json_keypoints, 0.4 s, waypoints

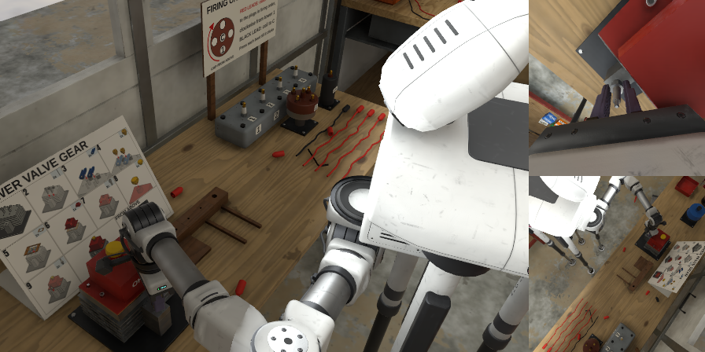R 605 152 108, 0 0 -100, 74 -68 0, 23. Base. Camera 256 667 957, 20 -74 -64, -95 -30 5
{"arm": {"points": [605.1, 151.6, 227.8, 589.5, 166.4, 107.8, 620.9, 137.5, 107.8]}, "base": [0.0, 0.0, 0.000]}

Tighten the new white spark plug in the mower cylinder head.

{"arm": {"points": [604.6, 151.7, 226.7, 607.2, 170.2, 106.8, 603.0, 133.7, 106.7]}, "base": [-0.1, -0.1, 0.000]}
